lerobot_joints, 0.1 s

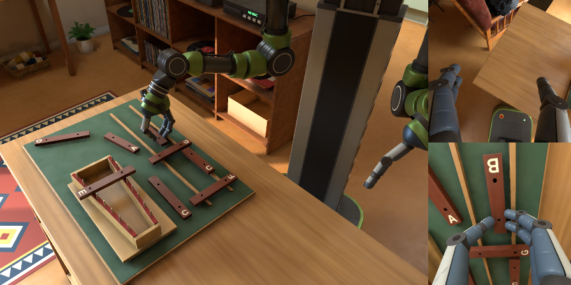R joints 37 -11 115 13 -65 161, 398 -430 36, 2 -1 -100, -95 33 -2, 17, tips 0 -17 146, 12 16 147, -12 16 147. L joints 20 -4 137 49 -103 88, 491 260 237, 59 6 -81, 10 -100 0, 126, tips 0 75 145, 12 -74 147, -12 -74 147. Torso joints 643. Base. Camera 1075 168 752, -66 -38 -65, -50 86 0
{"right_j1.pos": 36.8, "right_j2.pos": -11.0, "right_j3.pos": 115.4, "right_j4.pos": 12.7, "right_j5.pos": -65.0, "right_j6.pos": 160.9, "right_grip.pos": 13, "right_thumb_x.pos": 0.0, "right_thumb_y.pos": -17.5, "right_thumb_z.pos": 145.5, "right_index_x.pos": 11.5, "right_index_y.pos": 16.4, "right_index_z.pos": 146.6, "right_middle_x.pos": -11.5, "right_middle_y.pos": 16.4, "right_middle_z.pos": 146.6, "left_j1.pos": 19.7, "left_j2.pos": -3.5, "left_j3.pos": 137.1, "left_j4.pos": 48.8, "left_j5.pos": -102.8, "left_j6.pos": 87.6, "left_grip.pos": 100, "left_thumb_x.pos": 0.0, "left_thumb_y.pos": 75.2, "left_thumb_z.pos": 145.4, "left_index_x.pos": 11.5, "left_index_y.pos": -74.1, "left_index_z.pos": 146.5, "left_middle_x.pos": -11.5, "left_middle_y.pos": -74.1, "left_middle_z.pos": 146.5, "t1.pos": 643.4, "forward.pos": 0.0, "left.pos": 0.0, "turn_left.pos": 0.0}

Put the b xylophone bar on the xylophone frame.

{"right_j1.pos": 36.9, "right_j2.pos": -11.0, "right_j3.pos": 115.1, "right_j4.pos": 12.8, "right_j5.pos": -64.8, "right_j6.pos": 160.7, "right_grip.pos": 9, "right_thumb_x.pos": 0.0, "right_thumb_y.pos": -12.5, "right_thumb_z.pos": 145.5, "right_index_x.pos": 11.5, "right_index_y.pos": 16.6, "right_index_z.pos": 146.5, "right_middle_x.pos": -11.5, "right_middle_y.pos": 16.7, "right_middle_z.pos": 146.4, "left_j1.pos": 19.7, "left_j2.pos": -3.5, "left_j3.pos": 137.1, "left_j4.pos": 48.8, "left_j5.pos": -102.8, "left_j6.pos": 87.6, "left_grip.pos": 100, "left_thumb_x.pos": 0.0, "left_thumb_y.pos": 75.2, "left_thumb_z.pos": 145.4, "left_index_x.pos": 11.5, "left_index_y.pos": -74.1, "left_index_z.pos": 146.5, "left_middle_x.pos": -11.5, "left_middle_y.pos": -74.1, "left_middle_z.pos": 146.5, "t1.pos": 643.3, "forward.pos": 0.0, "left.pos": 0.0, "turn_left.pos": 0.0}
